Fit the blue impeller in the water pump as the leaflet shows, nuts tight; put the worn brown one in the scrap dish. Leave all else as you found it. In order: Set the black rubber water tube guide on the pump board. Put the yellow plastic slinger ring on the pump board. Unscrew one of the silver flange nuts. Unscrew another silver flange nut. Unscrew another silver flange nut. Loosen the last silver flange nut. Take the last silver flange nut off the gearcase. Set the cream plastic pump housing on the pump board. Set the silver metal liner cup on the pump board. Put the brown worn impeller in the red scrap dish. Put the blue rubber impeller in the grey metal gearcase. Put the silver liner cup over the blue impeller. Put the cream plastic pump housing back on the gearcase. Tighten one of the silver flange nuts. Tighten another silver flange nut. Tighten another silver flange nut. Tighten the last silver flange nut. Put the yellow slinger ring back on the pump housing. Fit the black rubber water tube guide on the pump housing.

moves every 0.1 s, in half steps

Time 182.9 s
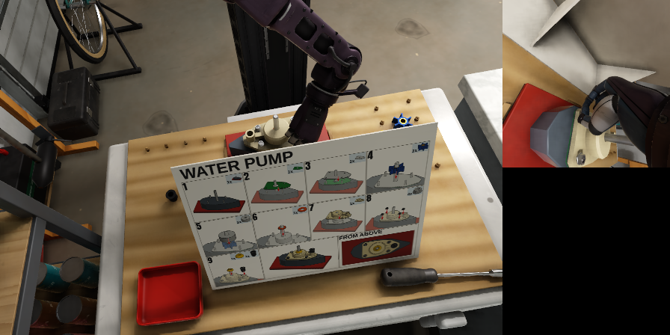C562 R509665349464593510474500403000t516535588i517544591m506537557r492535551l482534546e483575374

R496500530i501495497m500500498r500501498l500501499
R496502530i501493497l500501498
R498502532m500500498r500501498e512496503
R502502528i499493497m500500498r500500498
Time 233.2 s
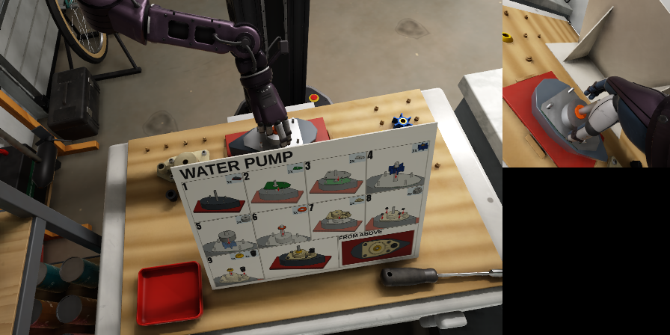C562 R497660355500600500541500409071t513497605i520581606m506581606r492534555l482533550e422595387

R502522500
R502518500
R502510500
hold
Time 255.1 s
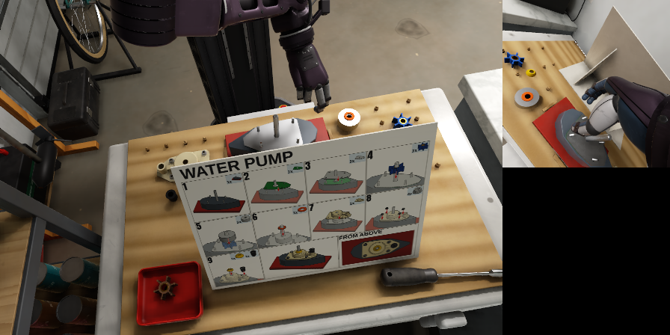C562 R519646365500600500541500409044t512511605i519568605m506568605r492534555l482533550e459574350

R612544509e601538516
R610546503e594542521
R610548503500498498500e588548525
R610548503500496498500e583548530
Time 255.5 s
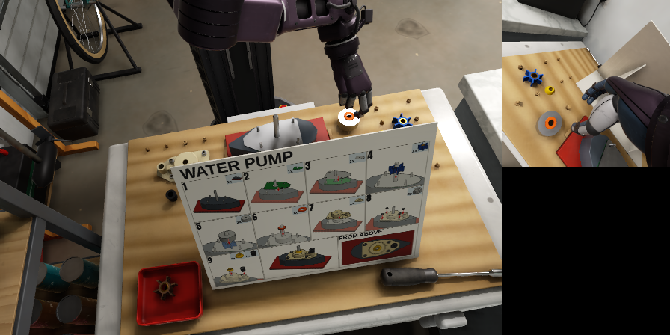C562 R541655366499600500542501409044t512511605i519568605m506568605r492534555l482533550e479582355

R610548501e579550536
R610548501498496498500e576556542
R610546501e570578543
R606544502
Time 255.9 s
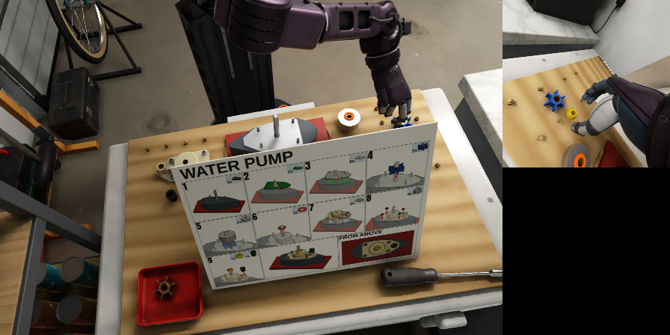C562 R562664367499600501545501411044t512511605i519568605m506568605r492534555l482533550e494593362

R580536500e544584541
R542520498498498498500e518556520
hold
hold
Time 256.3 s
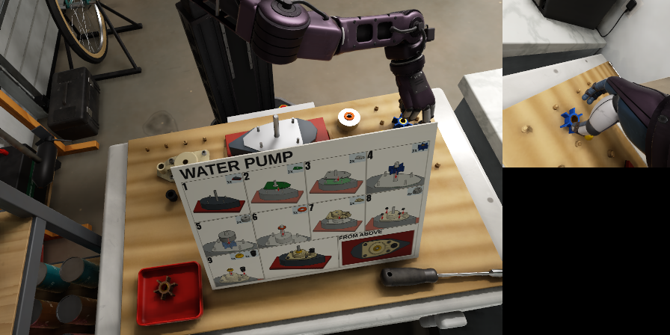C562 R573669367500600500545501411044t512511605i519568605m506568605r492534555l482533550e500604368

hold
hold
hold
R498500500
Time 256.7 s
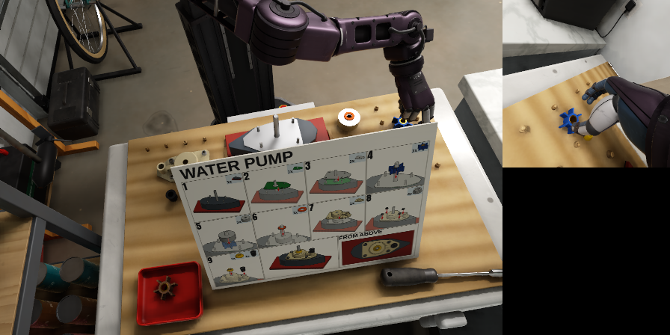C562 R573669366500600500545500411044t512511605i519568605m506568605r492534555l482533550e500604367

hold
hold
hold
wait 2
R498500502 B500502498
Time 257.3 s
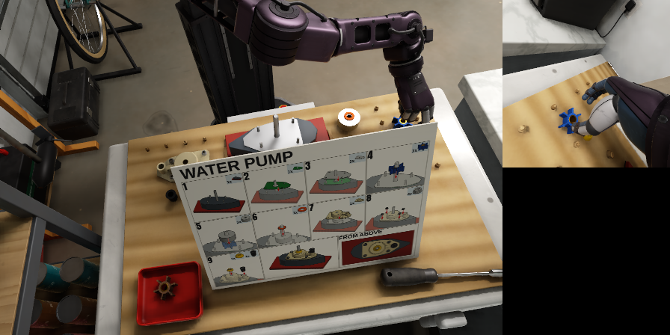C562 R573669366500600500545500411044t512511605i519568605m506568605r492534555l482533550e500604367

R496500500 B500504497
R496500502500498500500 B499506496
R496498502 B499508495
R494498501500496500500 B499509493
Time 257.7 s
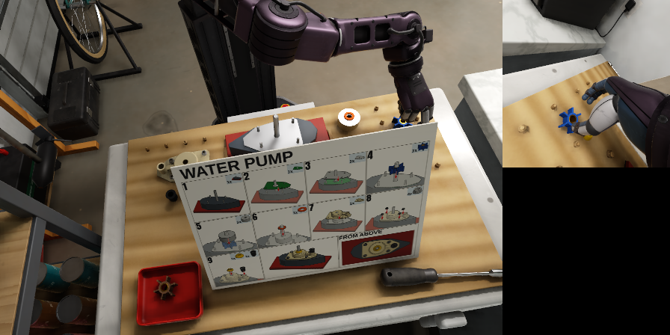C562 R572669366500600500545500411044t512511605i519568605m506568605r492534555l482533550e499604368

R494498501 B500510492
R492500499500496500500 B499512491
R490500499500496500500 B499513490
R490500499500496502500 B499514490
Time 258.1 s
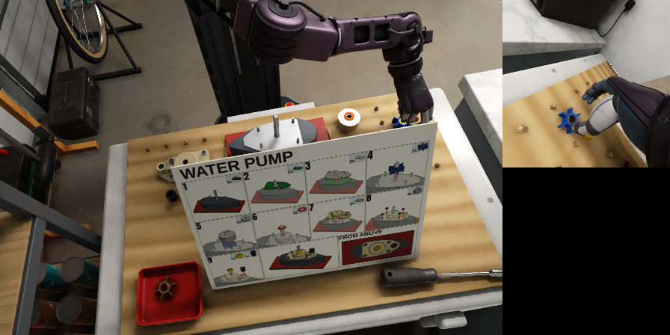C562 R572669366500600500545500411044t512511605i519568605m506568605r492534555l482533550e499604368

R492498502498496502500 B499515489
R490498499500494500500 B499516488
R490498500500494500500 B499517488
R488498498500494500500 B499517488
